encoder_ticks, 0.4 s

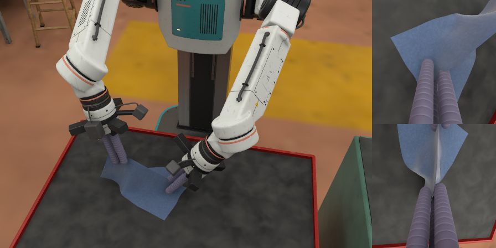R joints 130 -8 5 49 40 -81 60, 805 -63 1059, 17 27 -95, 51 80 32, 9. L joints 122 7 21 54 34 -70 -13, 812 60 988, 14 -57 -81, -53 -73 42, 9. Torso joints 654. Camera 1327 205 1766, -68 -14 -72, -20 98 0
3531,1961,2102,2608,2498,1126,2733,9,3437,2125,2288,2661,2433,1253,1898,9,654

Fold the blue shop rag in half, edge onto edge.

3533,1962,2103,2607,2499,1122,2735,0,3458,2105,2269,2652,2417,1232,1929,4,654
